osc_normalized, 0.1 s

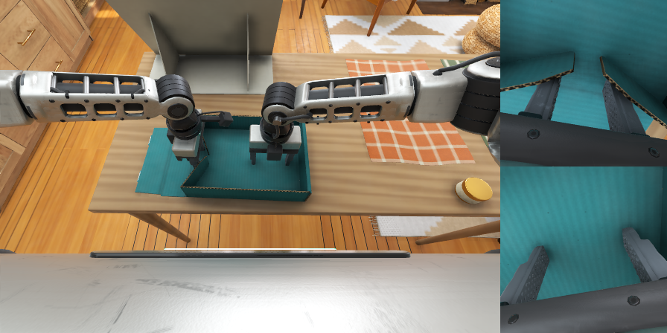R 380 -55 15, 0 0 -100, -3 -100 0, 79. L 387 135 25, 0 0 -100, -100 4 0, 44. Base. Head 0 63. Camera 101 0 523, 45 0 -89, 0 -100 0

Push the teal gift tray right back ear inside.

[0.000, 0.000, 0.000, 0.000, 0.000, 0.000, -0.45, -0.003, -0.059, -0.001, 0.000, 0.000, 0.000, -0.28, 0.000, 0.000, 0.000, 0.000, 0.000]
